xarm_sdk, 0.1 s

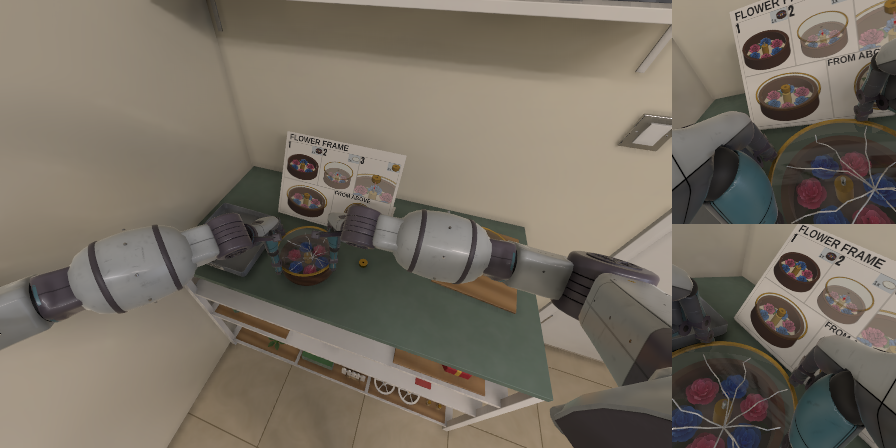R 628 -79 78, 2 19 -98, 100 -9 0, 81, tips 22 -13 152, 21 123 154, 8 54 93. L 644 77 72, -2 -24 -97, -99 10 -1, 81, tips 18 11 152, 20 -127 153, 8 -54 89. Base. Head -9 48. Camera 127 -12 732, 67 -11 -74, -16 -99 0
right.set_servo_cartesian([627.8, -78.8, 77.8, 179.7, -10.9, 84.7])
right.set_gripper_position(580)
right.move_thumb(21.6, -12.7, 152.2)
right.move_index(21.3, 123.4, 154.3)
right.move_middle(8.4, 54.5, 93.3)
left.set_servo_cartesian([644.2, 77.2, 72.4, -179.4, -13.9, -96.0])
left.set_gripper_position(581)
left.move_thumb(17.6, 11.4, 152.2)
left.move_index(19.6, -126.6, 153.4)
left.move_middle(8.4, -54.0, 89.1)
base.move(0.0, 0.0, 0.0)
head.move(-9.0, 47.6)

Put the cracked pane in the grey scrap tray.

right.set_servo_cartesian([629.3, -73.3, 79.8, 179.7, -11.3, 84.8])
right.set_gripper_position(474)
right.move_thumb(27.6, -2.2, 155.2)
right.move_index(23.3, 111.5, 157.3)
right.move_middle(8.4, 54.3, 93.7)
left.set_servo_cartesian([643.1, 76.9, 75.4, -179.4, -13.9, -95.8])
left.set_gripper_position(462)
left.move_thumb(21.7, 3.5, 155.2)
left.move_index(21.6, -121.6, 155.4)
left.move_middle(8.4, -54.0, 86.1)
base.move(0.1, 0.0, 0.0)
